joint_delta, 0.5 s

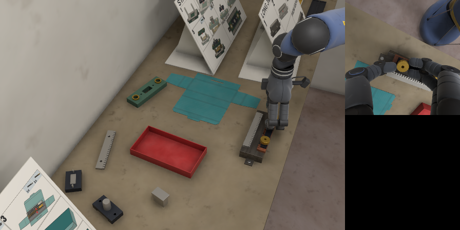R joints 146 46 -110 127 -85 43 35, 530 -229 46, 0 1 -100, -66 75 1, 26, tips 0 -25 159, 15 24 160, -15 23 160. Torso joints 237. Base. Camera 86 670 987, 50 -52 -69, -73 -69 -1

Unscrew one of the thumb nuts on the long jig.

R501502501503500500724499t500500500i500500500m500500500 B500500500
